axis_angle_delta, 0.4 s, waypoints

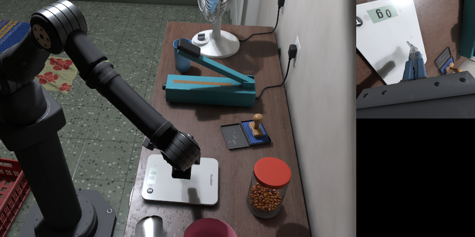R 587 241 917, -40 40 -83, -57 59 56, 2. Camera 1104 -221 1759, -55 46 -70, 64 77 0

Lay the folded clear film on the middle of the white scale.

position: 1.1 -1.1 -2.7; rotation: 0.84 0.54 0.02 0.7; gripper: 0.4
